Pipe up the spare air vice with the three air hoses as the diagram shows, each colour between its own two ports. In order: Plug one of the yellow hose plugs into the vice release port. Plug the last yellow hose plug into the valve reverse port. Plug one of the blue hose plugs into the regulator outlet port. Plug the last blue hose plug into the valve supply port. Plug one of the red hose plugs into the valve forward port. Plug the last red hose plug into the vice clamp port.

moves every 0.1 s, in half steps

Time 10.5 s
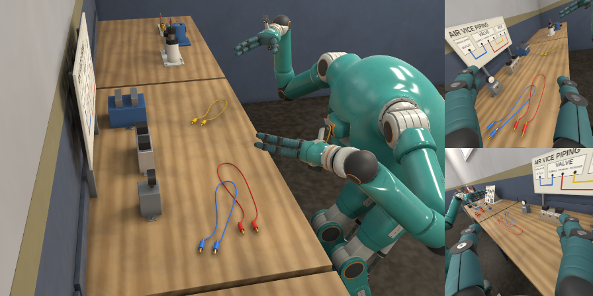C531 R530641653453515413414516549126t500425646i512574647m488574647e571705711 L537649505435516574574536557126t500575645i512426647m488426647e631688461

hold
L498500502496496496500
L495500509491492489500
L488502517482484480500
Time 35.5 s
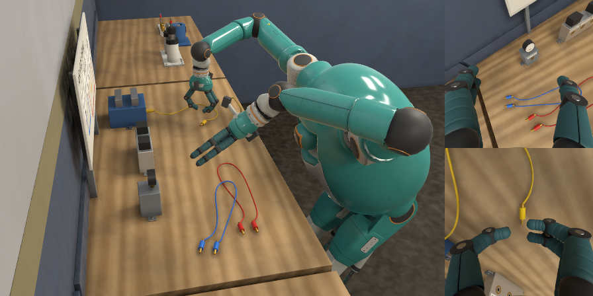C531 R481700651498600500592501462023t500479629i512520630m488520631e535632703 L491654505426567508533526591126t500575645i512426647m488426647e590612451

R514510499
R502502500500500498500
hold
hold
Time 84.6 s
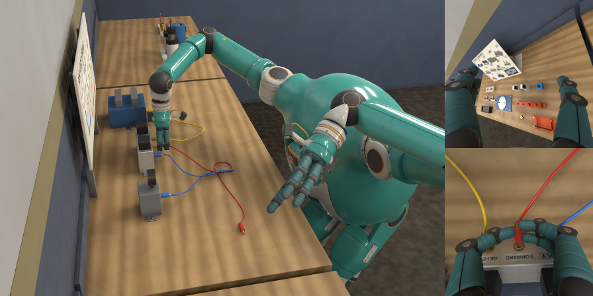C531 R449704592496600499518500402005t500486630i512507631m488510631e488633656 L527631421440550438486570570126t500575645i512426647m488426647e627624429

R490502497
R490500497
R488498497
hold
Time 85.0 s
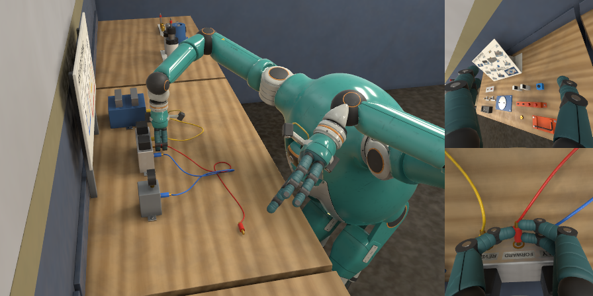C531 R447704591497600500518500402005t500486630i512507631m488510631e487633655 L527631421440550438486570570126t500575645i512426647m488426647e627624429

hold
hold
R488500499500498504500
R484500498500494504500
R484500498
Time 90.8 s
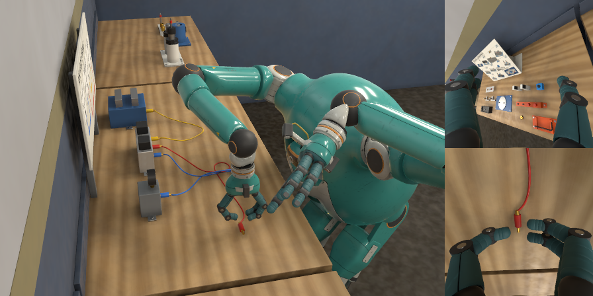C531 R513705498501600497598500520024t500479629i512520630m488520630e475631563 L527631421440550438486570570126t500575645i512426647m488426647e628624429

R497540506
R498536504
R500526502
R500520500
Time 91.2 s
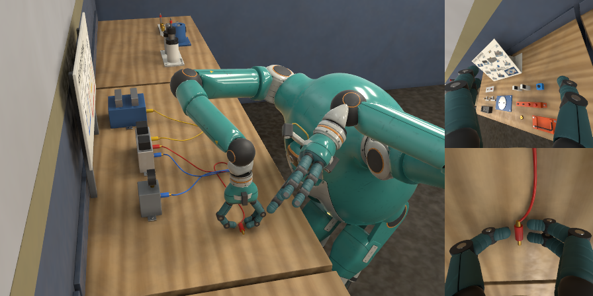C531 R512713499501600495598500521024t500479629i512520630m488520630e474636564 L527631421440550438486570570126t500575645i512426647m488426647e628624429

R500510500498500500500
hold
hold
Rt500504500i500498501m500497500
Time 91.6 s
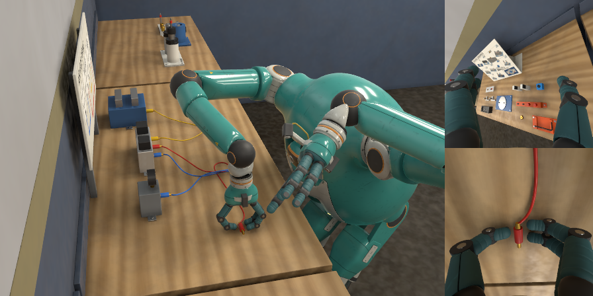C531 R513715499501600494598500521023t500479629i512519630m488520630e474636564 L527631421440550438486570570126t500575645i512426647m488426647e628624429

Rt500505500i500496501m500495500
Rt500505500
Ri500496501m500495500
Rt500503500i500496501m500495500
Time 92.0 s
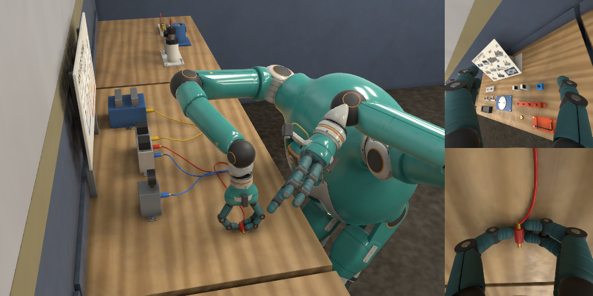C531 R513715499501600494598500521013t500484629i512515630m488514631e474636564 L527631421440550438486570570126t500575645i512426647m488426647e628624429

Ri500496501m500495500
Rt500498500i500496501m500499500
Ri500496501m500501500
Ri500495500
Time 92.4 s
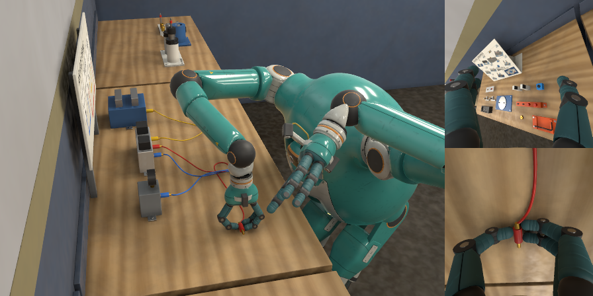C531 R513715499501600494598500521012t500483629i512511630m488513631e474636564 L527631421440550438486570570126t500575645i512426647m488426647e628624429

Ri500495500
Ri500495500
Rt500504499i500499500m500497499
Rt500510496i500495497m500492496
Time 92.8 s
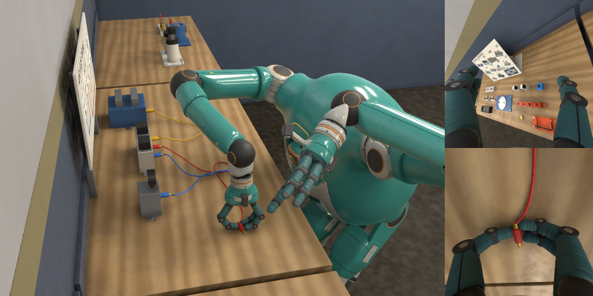C531 R513715499501600494598500521010t500483629i512508630m488512631e474636564 L527631421440550438486570570126t500575645i512426647m488426647e628624429

Rt500515492i500491494m500488494
Rt500516491i500489493m500488493
Ri500489494
hold
Rm500488494
Ri500488494
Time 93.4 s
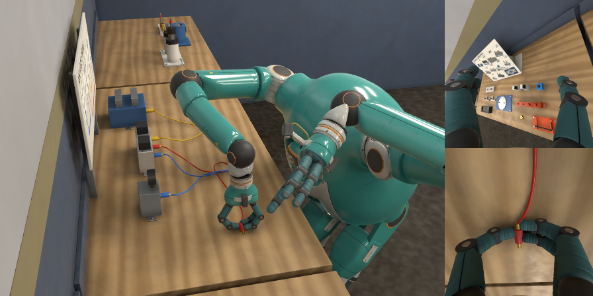C531 R513715499501600494598500521006t500487628i512508630m488511630e474636564 L527631421440550438486570570126t500575645i512426647m488426647e628624429

hold
hold
hold
hold
R498480500500502500500
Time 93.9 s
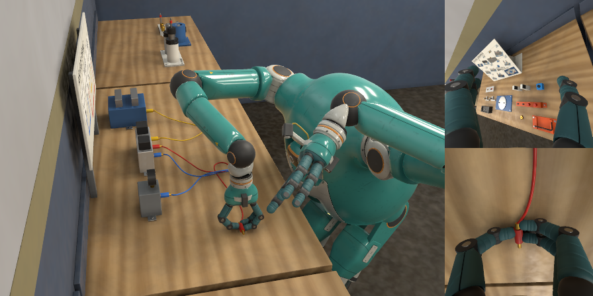C531 R513714499501600494598500521006t500487629i512508630m488511630e474636564 L527631421440550438486570570126t500575645i512426647m488426647e628624429

R497454506500506500500
R487434533502514500500
R476432567504522498500e484448570
R464450592504528498500
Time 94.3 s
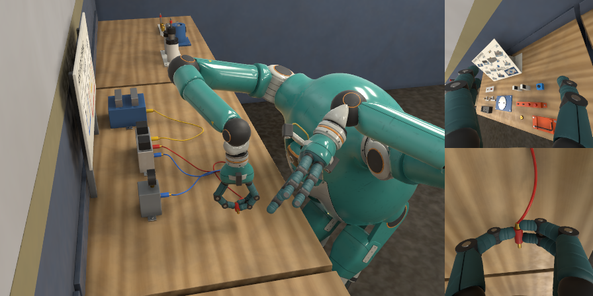C531 R509701509501600495600499508006t500487629i512508630m488511630e472628573 L527631421440550438486570570126t500575645i512426647m488426647e628624429

R460474608504528500500
R458486612504528500500
R456488613506528499500e489486622
R456488613506528499500e500488625
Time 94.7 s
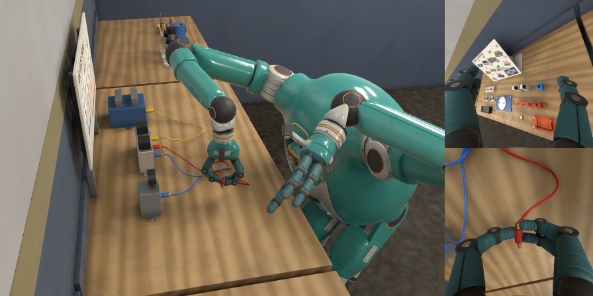C531 R499698533500600497599499487006t500487629i512508630m488511630e468624598 L527631421440550438486570570126t500575645i512426647m488426647e628624429

R458486612504528500500e512490627
R458488614504528500500
R456488613504528500500
R452492611504530500500
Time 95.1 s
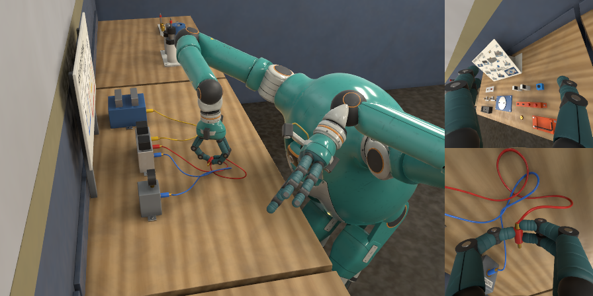C531 R491695555500600499595499469006t500487629i512508630m488511630e472624627 L527631421440550438486570570126t500575645i512426647m488426647e628624429

R448496607504530500500
R448498607504528500500
R450500609502528500500
R460500612500528502500
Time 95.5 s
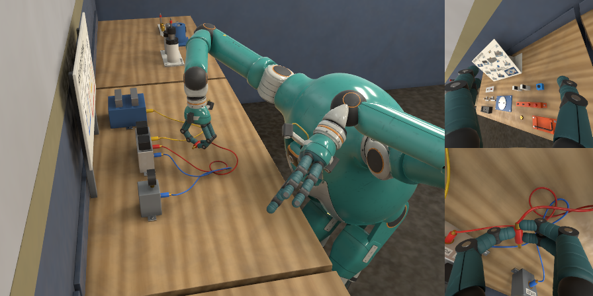C531 R479695581501600499585499447006t500487629i512508630m488511630e486628653 L527631421440550438486570570126t500575645i512426647m488426647e628624429

R469500615502530502500
R467500616502530500500
R460500614502530500500e588522564
R458502614500528502500e583524550
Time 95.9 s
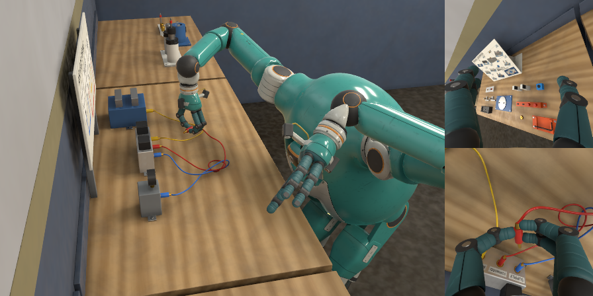C531 R472695607500600500571499429006t500487629i512508630m488511630e507632670 L527631421440550438486570570126t500575645i512426647m488426647e628624429

R458504612500528502500e574516537
R456508613502526502500e563512528
R456510613500526504500e554508519
R456510613500526504500e546508516
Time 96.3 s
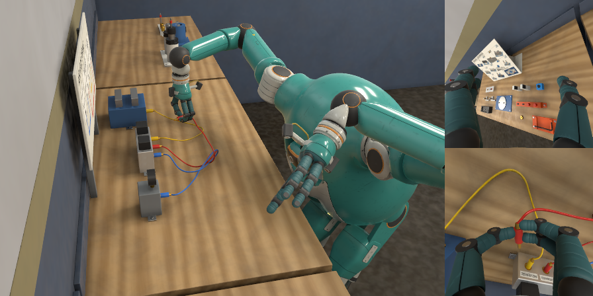C531 R463696628499600499557500418006t500487629i512508630m488511630e521635677 L527631421440550438486570570126t500575645i512426647m488426647e628624429

R456512613500524504500e533506511
R458514610500524504500e521504506
R456514613500524504500e512502503
R456514613500524504500e500502500
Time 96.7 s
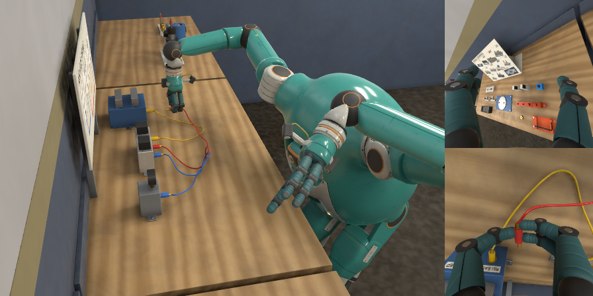C531 R453699656497600499539500408006t500487629i512508630m488511630e526636679 L527632421440550438487570570126t500575645i512426647m488426647e628624429

R454514609500524504500e488502497
R444516594500522504500e465498491
R439520576500520502500e448498485
R438520548500514502500
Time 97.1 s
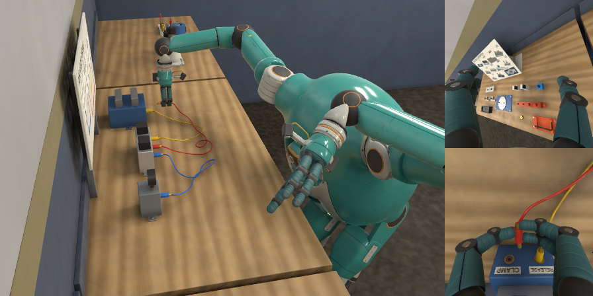C531 R441703675495600498524500403006t500487629i512508630m488511630e520636677 L527632421440550438486570570126t500575645i512426647m488426647e628624429

R448516527500510502500
R471508511
R490502503
hold
hold
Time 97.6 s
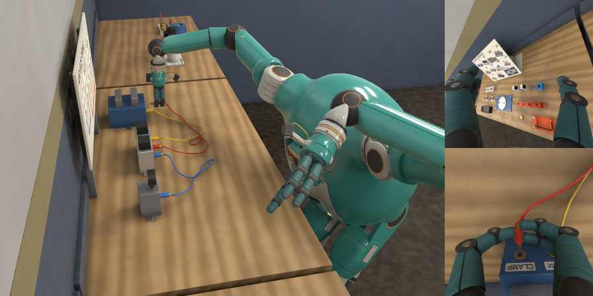C531 R436705677495600499521500402006t500487629i512508630m488511630e513636674 L527631421440550438486570570126t500575645i512426647m488426647e627624429

R494502497502502500500
R486502495
R484500496500502500500
R484500496500504500500
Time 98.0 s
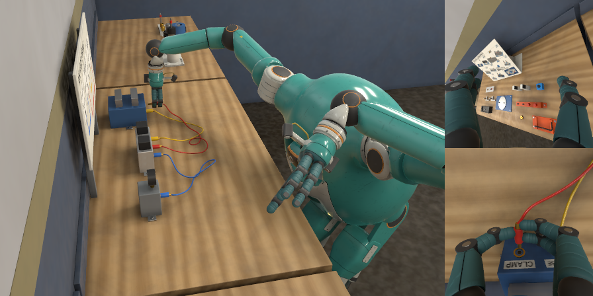C531 R434705676495600500520501402006t500487629i512508630m488511630e511635673 L527631421440550438486570570126t500575645i512426647m488426647e627624429

R486500495
R486500497
R486500499
R488500497
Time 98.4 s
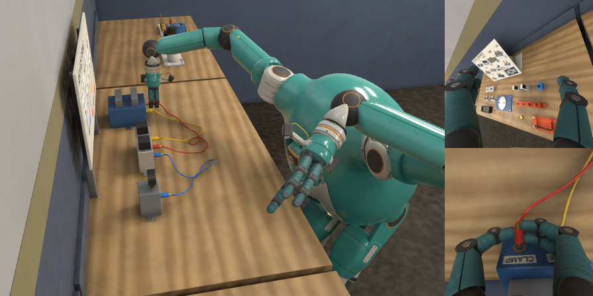C531 R430705676495600500518501402006t500487629i512508630m488511630e507635671 L527631421440550438486570570126t500575645i512426647m488426647e627624429

R490500497
R488500497
hold
R492500497
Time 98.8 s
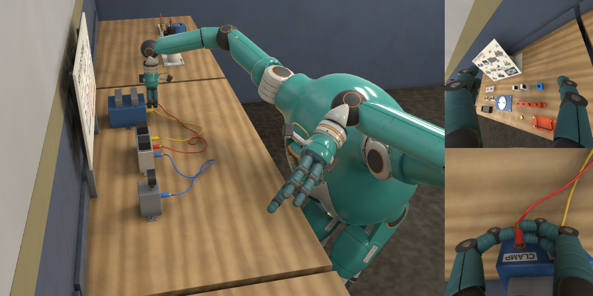C531 R429705676495600500518501402006t500487629i512508630m488511631e506635670 L527631421440550438486570570126t500575645i512426647m488426647e627624429

Rt500514491m500487493
hold
R496500498500500498500
R492500499499498494500
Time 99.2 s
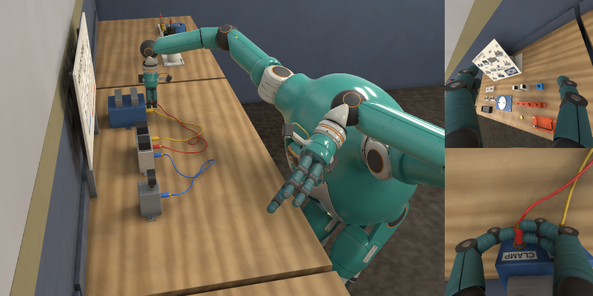C531 R429705675495600500518500402006t500487629i512508630m488511630e505635670 L527631421440550438486570570126t500575645i512426647m488426647e627624429

R488498497501496492500
R484498496
R479500494
R477500494
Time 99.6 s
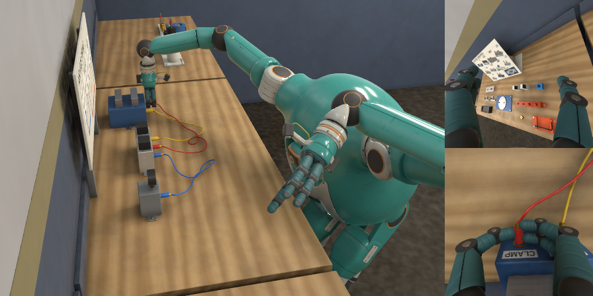C531 R428705676499600500520500402006t500487628i512508630m488511630e501634668 L528631421440550438486570570126t500575645i512426647m488426647e627624429

R475500494
R475500494
hold
hold
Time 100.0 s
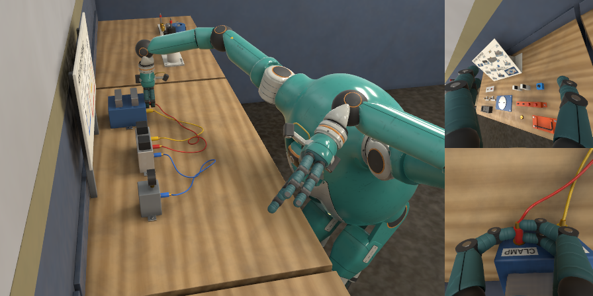C531 R427705675499600500521500402006t500487628i512508631m488512631e500634667 L528631421440550438486570570126t500575645i512426647m488426647e627624429

hold
R496500496
R506500499
R508500499
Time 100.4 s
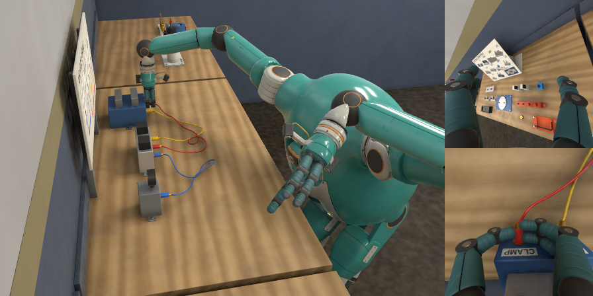C531 R427705675498600500521500402006t500487628i512508631m488511631e502634668 L527631421440550438486570570126t500575645i512426647m488426647e627624429

hold
hold
R502500500
Rt500509494i500493495m500492495
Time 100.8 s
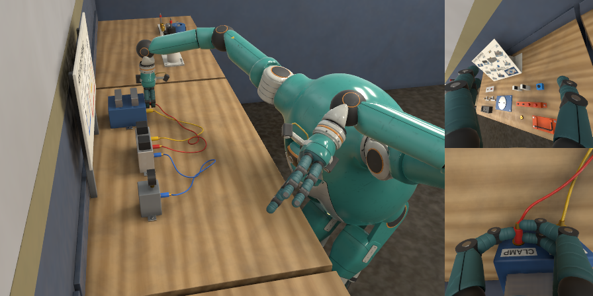C531 R427705675498600500520500402006t500487628i512508631m488511631e502634668 L527631421440550438486570570126t500575645i512426647m488426647e627624429

Rt500500499i500503499m500501499
Rt500493501i500510500m500508500
Rt500493502i500511500m500508500
R502500500t500493501i500511500m500508500
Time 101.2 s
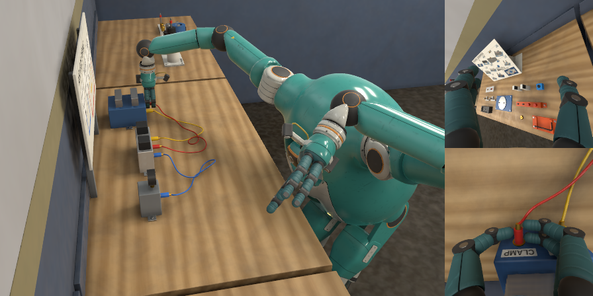C531 R428705675499600500520500402017t500482629i512516630m488517630e502634668 L527631421440550438486570570126t500575645i512426647m488426647e627624429

Rt500497500i500505500m500504500
Ri500501500m500501500
R502496500t500501500
R510478501m500499500
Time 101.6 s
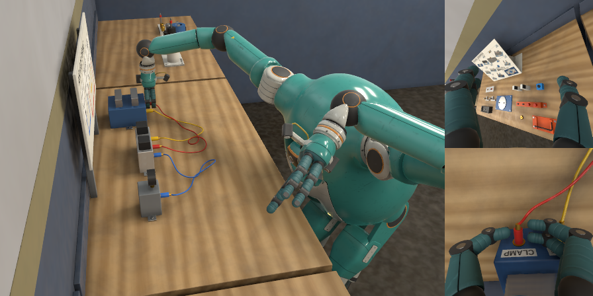C531 R428705675499600500520500402024t500479629i512520630m488520631e502634668 L527631421440550438486570570126t500575645i512426647m488426647e627624429

R523456506
R549434511
R576422515e578512541
R580420517500500498500e571512533
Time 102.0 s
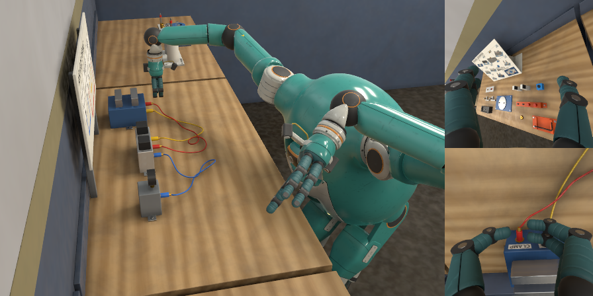C531 R438692677498600500520501402023t500480630i512520630m488519630e514635674 L527631421440550438486570570126t500575645i512426647m488426647e627624429

R568426514e552506521
R547436510e531500511
R527448506e513500505
R512470501500498496500e502500500
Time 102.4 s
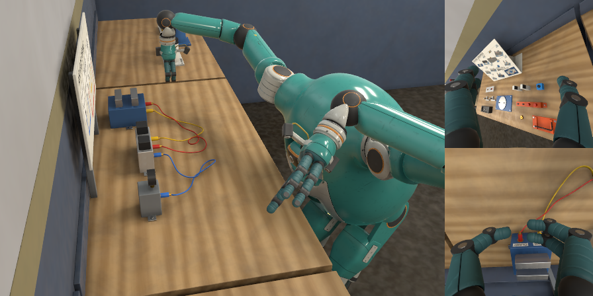C531 R448679680499600500520500402023t500480630i512520630m488519630e522636677 L527631421440550438486570570126t500575645i512426647m488426647e628624429

Re498496498
R500500500
hold
hold
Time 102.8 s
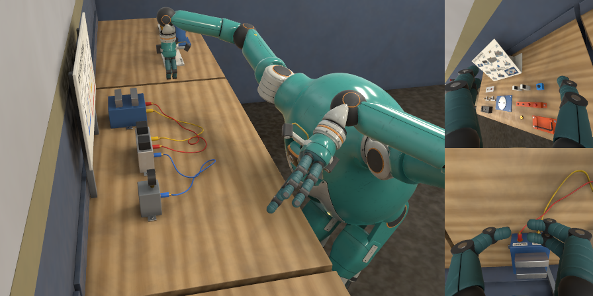C531 R449676680500600500521500402023t500480630i512520630m488519630e522636677 L527631421440550438486570570126t500575645i512426647m488426647e628624429

hold
hold
hold
hold
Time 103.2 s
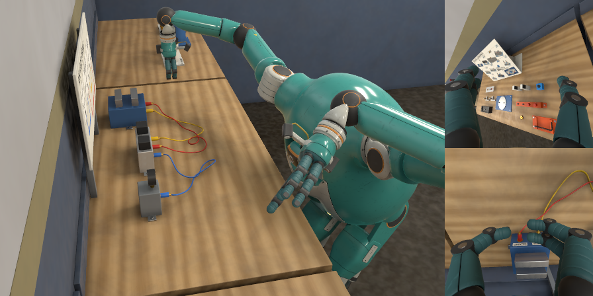C531 R449676680501600500521500402023t500480630i512520630m488519630e522636677 L527631421440550438486570570126t500575645i512426647m488426647e628624429

hold
hold
hold
hold
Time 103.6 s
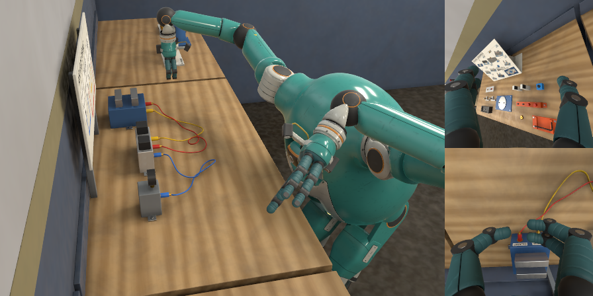C531 R449676680501600500521500402023t500480630i512520630m488519630e522636677 L527631421440550438486570570126t500575645i512426647m488426647e628624429

done
